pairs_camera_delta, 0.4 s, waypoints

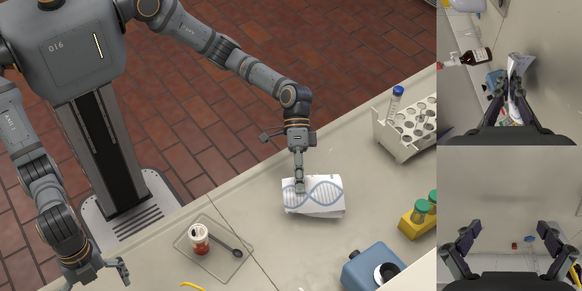R -249 325 1069, 22 78 59, 84 -46 29, 106. L 204 104 1249, 2 99 -13, 16 13 98, 2. Camera 2029, -8 -63 -78

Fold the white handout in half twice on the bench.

R: position x=+0 y=+0 z=+0 rotation rx=-0.1 ry=+0.0 rz=+0.0 grip=+1 | L: position x=+3 y=-18 z=+58 rotation rx=-0.8 ry=-7.0 rz=-2.3 grip=-2
